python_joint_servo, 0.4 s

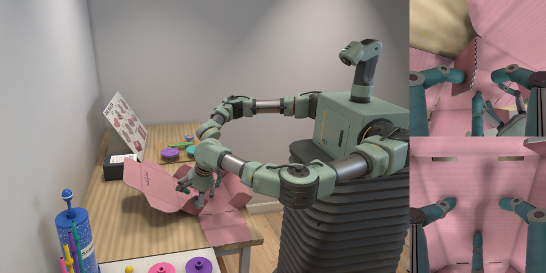R joints 86 27 -93 89 -125 102 58, 537 -122 17, -1 0 -100, -89 46 1, 75, tips 0 -45 146, 39 22 147, -40 23 146. L joints 85 21 -84 76 -112 81 3, 610 12 74, 14 -40 -91, 87 -40 31, 43, tips 0 30 133, 26 -15 133, -25 -15 132. Torso joints 305. Base. Camera 726 923 677, -15 -91 -38, -99 17 -1
right.servo_j([1.498, 0.465, -1.627, 1.546, -2.185, 1.784, 1.010])
right.gripper.move(0.075)
right.move_thumb(0.000, -0.045, 0.146)
right.move_index(0.039, 0.022, 0.147)
right.move_middle(-0.040, 0.023, 0.146)
left.servo_j([1.476, 0.362, -1.464, 1.334, -1.958, 1.419, 0.061])
left.gripper.move(0.043)
left.move_thumb(0.000, 0.030, 0.133)
left.move_index(0.026, -0.015, 0.133)
left.move_middle(-0.025, -0.015, 0.132)
torso.move(0.305)
base.move(0.000, 0.000, 0.000)

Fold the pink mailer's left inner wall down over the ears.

right.servo_j([1.487, 0.468, -1.629, 1.552, -2.196, 1.772, 1.021])
right.gripper.move(0.077)
right.move_thumb(0.000, -0.045, 0.147)
right.move_index(0.041, 0.024, 0.148)
right.move_middle(-0.041, 0.022, 0.147)
left.servo_j([1.462, 0.215, -1.472, 1.148, -1.952, 1.398, 0.025])
left.move_index(0.026, -0.014, 0.132)
